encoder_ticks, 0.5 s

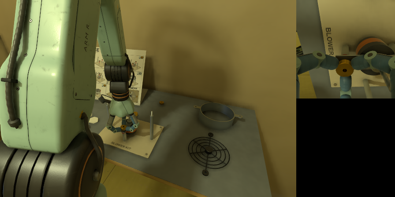R joints -16 18 134 -5 21 53, 312 98 68, -1 0 -100, 85 -53 -1, 21, tips 0 -20 132, 16 9 132, -15 9 132. Torso joints 280. Base. Camera -113 -190 526, 78 34 -53, 39 -92 0
1863,2250,3573,1988,2289,2649,21,0,-20,132,16,9,132,-15,9,132,280,0,0,2048

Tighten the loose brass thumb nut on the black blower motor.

1861,2240,3573,1984,2301,2229,32,0,-25,132,21,12,132,-21,12,132,280,0,0,2048
